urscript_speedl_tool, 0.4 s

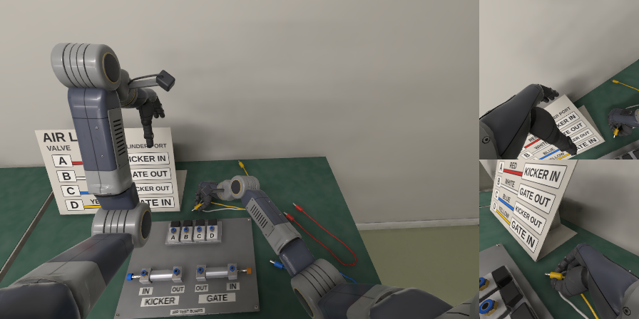R -147 680 401, -46 85 -26, -49 0 87, 3, tips 15 33 124, 16 58 126, 7 44 69, -10 41 61, -21 40 56. L -218 352 436, 0 100 0, 5 0 -100, 96, tips 15 12 123, 21 -106 124, 4 -106 125, -13 -107 122, -28 -104 102. Base. Camera 695, 0 74 68, 100 0 0

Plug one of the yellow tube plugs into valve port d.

speedl(in_tool([0.015, 0.001, -0.022, 0.00, 0.00, 0.00]), a=5) # right
rq_move(255) # right
set_thumb([0.000, 0.000, 0.000]) # right
set_index([0.000, 0.000, 0.000]) # right
set_middle([0.000, 0.000, 0.000]) # right
set_ring([0.000, 0.000, 0.000]) # right
set_little([0.000, 0.000, 0.000]) # right
speedl(in_tool([0.000, 0.000, 0.000, 0.00, 0.00, 0.00]), a=5) # left
rq_move(0) # left
set_thumb([0.000, 0.000, 0.000]) # left
set_index([0.000, 0.000, 0.000]) # left
set_middle([0.000, 0.000, 0.000]) # left
set_ring([0.000, 0.000, 0.000]) # left
set_little([0.000, 0.000, 0.000]) # left
set_base([0.000, 0.000, 0.000])
